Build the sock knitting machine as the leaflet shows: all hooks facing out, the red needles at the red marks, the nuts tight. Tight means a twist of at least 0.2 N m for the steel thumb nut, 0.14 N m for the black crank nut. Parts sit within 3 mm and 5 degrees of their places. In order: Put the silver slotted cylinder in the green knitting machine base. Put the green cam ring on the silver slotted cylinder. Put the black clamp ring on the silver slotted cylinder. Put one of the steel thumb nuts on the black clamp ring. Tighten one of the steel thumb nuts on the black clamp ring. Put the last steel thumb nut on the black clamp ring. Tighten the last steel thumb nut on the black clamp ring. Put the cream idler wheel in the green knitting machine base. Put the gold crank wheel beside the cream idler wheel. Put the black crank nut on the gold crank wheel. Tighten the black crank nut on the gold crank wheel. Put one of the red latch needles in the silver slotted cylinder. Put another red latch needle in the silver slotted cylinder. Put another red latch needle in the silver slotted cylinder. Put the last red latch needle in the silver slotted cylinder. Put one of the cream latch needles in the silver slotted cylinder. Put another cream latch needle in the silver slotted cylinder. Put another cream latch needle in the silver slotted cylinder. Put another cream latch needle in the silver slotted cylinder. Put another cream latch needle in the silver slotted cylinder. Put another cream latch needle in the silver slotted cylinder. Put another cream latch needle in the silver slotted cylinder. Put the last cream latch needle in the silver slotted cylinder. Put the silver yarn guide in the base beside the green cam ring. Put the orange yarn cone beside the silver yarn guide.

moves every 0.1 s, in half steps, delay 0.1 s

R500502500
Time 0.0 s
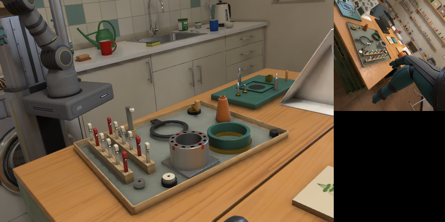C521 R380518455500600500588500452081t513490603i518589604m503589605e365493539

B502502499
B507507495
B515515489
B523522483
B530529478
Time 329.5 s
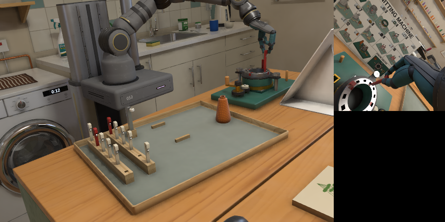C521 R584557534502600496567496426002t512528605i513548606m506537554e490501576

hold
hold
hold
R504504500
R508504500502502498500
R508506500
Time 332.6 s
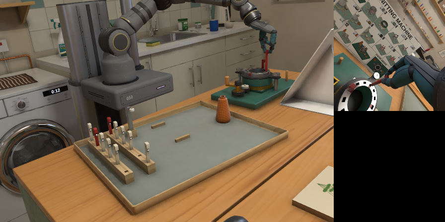C521 R586557534503600495567494426002t513529604i513548606m506537554e490502577

hold
hold
R500502500502500502500
R500510500
R500516500
R498516500
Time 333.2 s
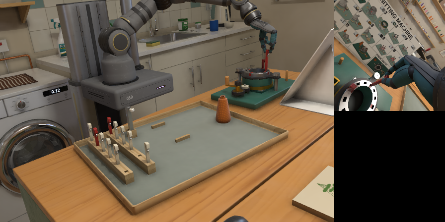C521 R586557534503600496567495426002t513529604i513548606m506537554e491502576

hold
hold
R500502498
R500502498
hold
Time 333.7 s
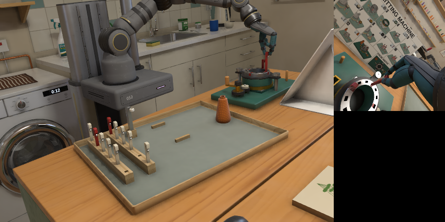C521 R586559534503600496567495426002t513529604i513548606m506537554e491502577

hold
R500514498
R500528498
R500542498
R500548498
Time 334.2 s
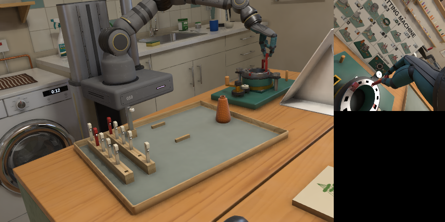C521 R586561534503600496567495426002t513529604i513548606m506537554e491503577

R498546498
R498542498
R498528498
hold
hold
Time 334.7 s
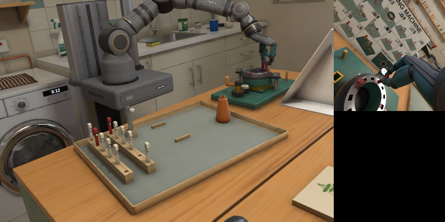C521 R586569534503600496567495426002t513529604i513548606m506537554e493505577

hold
hold
Rt500505499i501493498
Rt500502499i500498499
Rt500499500i500501500
Rt500499500i500502500
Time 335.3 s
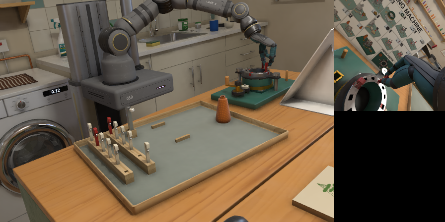C521 R586569534503600496567495426003t512528605i513549606m506537554e493505577

Rt500498500i500502500
Rt500498500i499502500
Rt500495500i499507500m500500501
Rm500500502
Rm500499506
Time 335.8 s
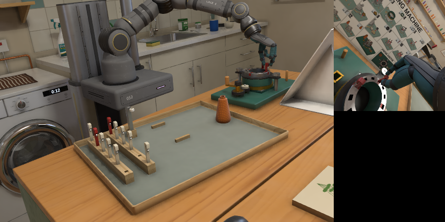C521 R586569534503600496567495426009t512524605i513554606m506537554e493505577

hold
Rm500500503
Ri500499499m500500502
hold
Rm499500502
hold
Rm500500502
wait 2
R496486496500502498500
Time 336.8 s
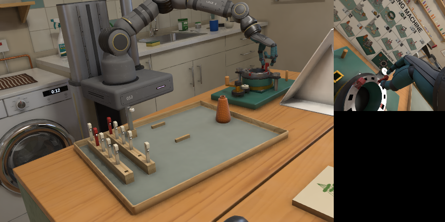C521 R586569534503600496567495426012t512522605i512556605m505536562e493505577

R490470493500504498500
R477466483500510498500
R460472474502518500500
R433482456502530500500
R408488439502544500500
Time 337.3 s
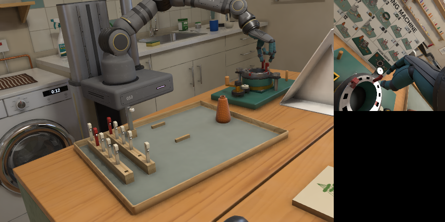C521 R583565532503600496563495423012t512522605i512556605m506536563e490503578

R387490422502556500500
R377492415502566500500e470486528
R371494411502574498500e478496527
R369496411502578498500e485502523
R371498413502582498500e497510516
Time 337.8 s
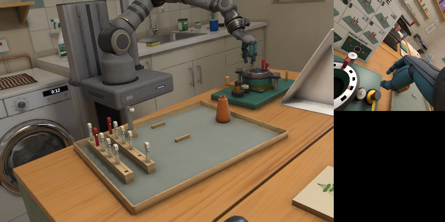C521 R563562519503600497532496405012t512522605i512556605m506536563e484498582

R375500413502584500500i500501500
R379502417504584500500
R381502419502584500500
R383504420502586500500
R385504420502586500500
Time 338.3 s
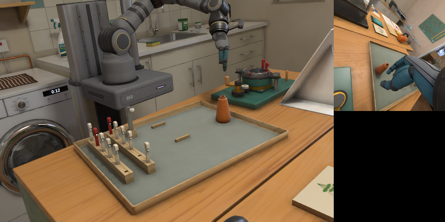C521 R539562503503600497478498402012t512522605i512557605m506536563e485500583

R387504422502586500500
R387504422502584500500
R387504422502584500500
R390502424502584500500
R390500424502584500500
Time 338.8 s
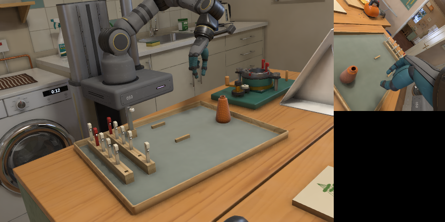C521 R517562488502600497429500430012t512522605i512557605m506536563e492503576

R392500426502584500500e541522410
R390502426502584500500e538524400
R390504424502584500500
R385504422502584500500
R381504419502584500500
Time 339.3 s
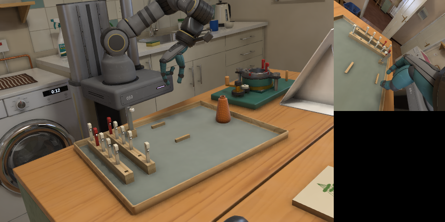C521 R495562474501600498402501479012t512522605i512557605m506536563e499507558

R379506417502584500500
R375508415502582500500
R375512413502582500500
R373516411502580500500
R375524413500576500500
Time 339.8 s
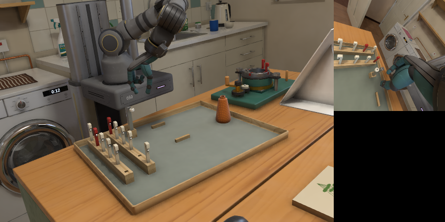C521 R472563458500600499406501535012t512522605i512557605m506536563e498511530

R377530417500572500500e414550353
R383538422500564500500
R394546430500556500500
R419550446500542500500
R448550465500528500500
